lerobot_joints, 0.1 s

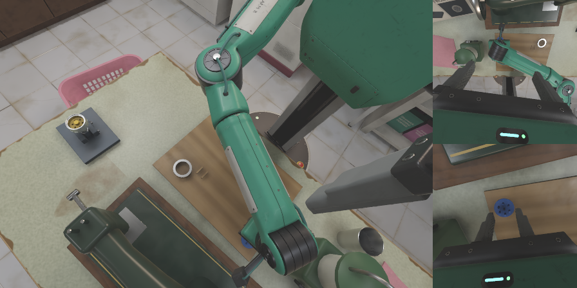R joints 75 -13 -86 61 -107 89 -117, 575 212 60, 1 0 -100, 18 -98 0, 40. L joints 126 30 -96 75 118 -110 49, 608 188 508, 0 0 -100, 0 -100 0, 110. Torso joints 618. Camera 692 87 637, -33 -24 -91, -78 61 12
{"right_j1.pos": 75.2, "right_j2.pos": -13.0, "right_j3.pos": -85.9, "right_j4.pos": 60.6, "right_j5.pos": -106.7, "right_j6.pos": 88.8, "right_j7.pos": -117.0, "right_grip.pos": 36, "left_j1.pos": 126.1, "left_j2.pos": 29.8, "left_j3.pos": -95.6, "left_j4.pos": 75.1, "left_j5.pos": 117.6, "left_j6.pos": -109.6, "left_j7.pos": 48.6, "left_grip.pos": 100, "t1.pos": 618.2}

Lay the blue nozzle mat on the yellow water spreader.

{"right_j1.pos": 73.8, "right_j2.pos": -13.2, "right_j3.pos": -86.5, "right_j4.pos": 60.0, "right_j5.pos": -107.8, "right_j6.pos": 87.5, "right_j7.pos": -117.3, "right_grip.pos": 36, "left_j1.pos": 126.1, "left_j2.pos": 29.8, "left_j3.pos": -95.6, "left_j4.pos": 75.1, "left_j5.pos": 117.6, "left_j6.pos": -109.6, "left_j7.pos": 48.5, "left_grip.pos": 100, "t1.pos": 617.7}
